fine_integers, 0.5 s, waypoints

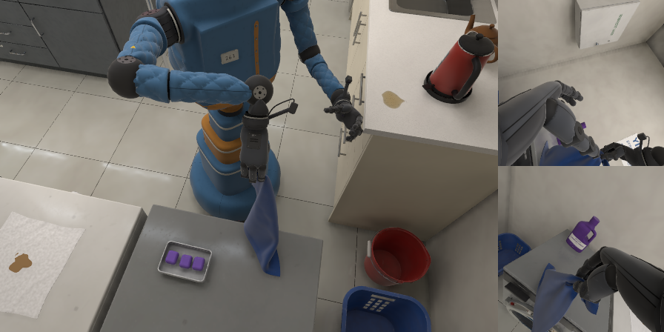R 577 -226 1143, 3 -1 -100, 77 -64 3, 0, tips 20 43 122, 25 60 126, 6 57 126, -13 50 121. L 527 120 1089, 15 -87 46, -99 -17 1, 89, tips 17 6 124, 28 -99 125, 6 -100 125, -17 -100 121. Camera 939 -480 1888, -45 28 -85, 54 84 -1
57703,-22565,114321,28265,13166,286,0,2041,4262,12155,2466,6024,12594,560,5721,12557,-1284,5008,12077,52725,11994,108949,9409,-7822,15442,8930,1665,621,12377,2838,-9927,12494,560,-9990,12461,-1736,-10016,12148

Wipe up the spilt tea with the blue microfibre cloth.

56643,-13951,115932,25248,17708,957,0,2093,6720,10936,2263,3779,11659,560,4532,11959,-1291,4984,12066,52719,11993,108949,9411,-7819,15443,8936,1691,591,12380,2819,-9923,12497,560,-10053,12458,-1720,-10039,12144
